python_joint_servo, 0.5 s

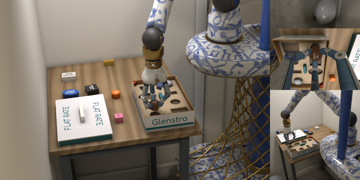R joints -30 43 14 98 -14 41 81, 432 316 104, -1 1 -100, 87 -50 -1, 28, tips 0 -19 146, 20 12 146, -20 12 146. Torso joints 594. Base. Camera 716 1692 959, -13 -86 -50, -98 18 -5
arm.servo_j([-0.521, 0.752, 0.243, 1.706, -0.241, 0.714, 1.409])
arm.gripper.move(0.028)
arm.move_thumb(0.000, -0.019, 0.146)
arm.move_index(0.020, 0.012, 0.146)
arm.move_middle(-0.020, 0.012, 0.146)
torso.move(0.594)
base.move(0.000, 0.000, 0.000)

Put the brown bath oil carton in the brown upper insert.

arm.servo_j([-0.527, 0.824, 0.225, 1.709, -0.245, 0.635, 1.414])
arm.gripper.move(0.013)
arm.move_thumb(0.000, -0.010, 0.143)
arm.move_index(0.009, 0.006, 0.142)
arm.move_middle(-0.010, 0.006, 0.142)
